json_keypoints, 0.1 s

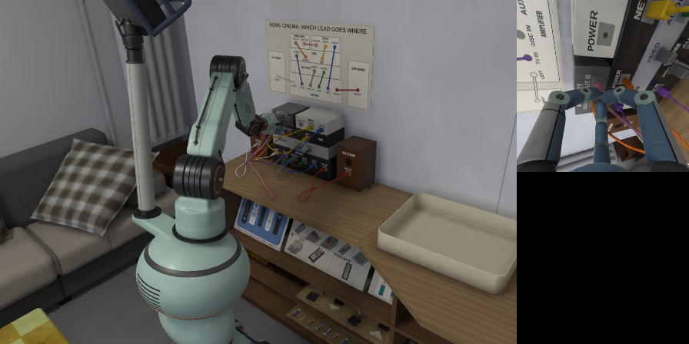R 662 308 237, 94 14 -31, -35 33 -88, 4, tips 0 -13 143, 7 3 136, -9 2 136. Base. Camera -662 -915 923, 61 65 -45, 70 -71 -7
{"arm": {"points": [549.4, 290.3, 274.6, 666.1, 303.8, 247.2, 657.9, 311.5, 226.5], "thumb": [0.0, -13.1, 143.4], "index": [6.9, 2.6, 136.1], "middle": [-8.6, 2.0, 135.8]}, "base": [0.0, 0.0, 0.000]}

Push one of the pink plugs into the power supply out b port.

{"arm": {"points": [557.2, 290.4, 275.6, 673.3, 304.3, 246.8, 666.4, 310.9, 229.2], "thumb": [0.0, -13.0, 143.8], "index": [-3.4, 0.8, 129.6], "middle": [2.6, -0.5, 128.7]}, "base": [0.0, -0.2, 0.000]}
